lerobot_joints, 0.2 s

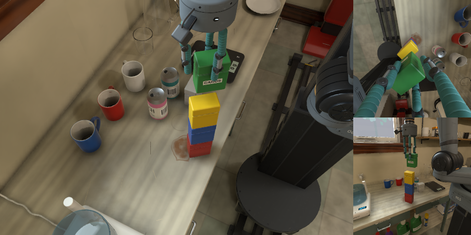R joints 43 38 5 94 -31 99 34, 219 -397 406, -1 0 -100, 58 -82 -1, 54. Torso joints 879. Camera 625 -263 885, -46 -23 -85, -42 91 -2
{"j1.pos": 43.2, "j2.pos": 37.7, "j3.pos": 4.6, "j4.pos": 93.7, "j5.pos": -30.6, "j6.pos": 98.5, "j7.pos": 33.8, "grip.pos": 42, "t1.pos": 879.4}

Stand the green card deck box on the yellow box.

{"j1.pos": 40.5, "j2.pos": 38.1, "j3.pos": 6.5, "j4.pos": 95.8, "j5.pos": -27.7, "j6.pos": 92.5, "j7.pos": 37.7, "grip.pos": 40, "t1.pos": 879.4}
